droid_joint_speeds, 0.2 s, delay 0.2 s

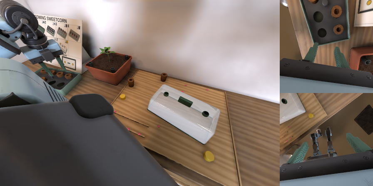R joints 138 32 -59 120 -56 115 -81, 339 -137 271, 0 0 -100, 0 -100 0, 110. L joints -49 55 105 122 -90 111 -90, 195 609 127, -1 12 -99, 100 9 0, 46. Torso joints 325. Base. Head 46 48. Camera 195 57 405, 47 48 -74, 72 -70 0

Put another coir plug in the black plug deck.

[0.00, 0.00, 0.00, 0.00, 0.00, 0.00, 0.00, 0.00, 0.08, 0.42, 0.03, 0.36, 0.25, 0.00, 0.19, 0.58, 0.000, 0.000, 0.000, 0.00, 0.00, 0.00]
